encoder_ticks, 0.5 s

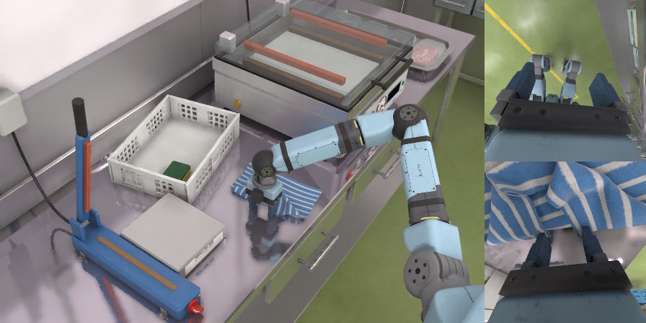R joints 30 112 -48 104 106 -70 129, 368 -716 866, 1 0 -100, -74 67 0, 55. L joints 89 9 -65 86 87 -115 76, 575 -14 1031, 0 0 -100, 0 -100 0, 94. Torso joints 120. Camera 609 420 2071, -11 -74 -66, -99 15 1
2385,3324,1505,3233,3251,1251,3520,55,3058,2151,1313,3026,3035,739,2912,94,120

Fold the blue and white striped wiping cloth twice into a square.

2383,3321,1501,3232,3248,1256,3520,55,3058,2150,1313,3025,3035,739,2912,94,120
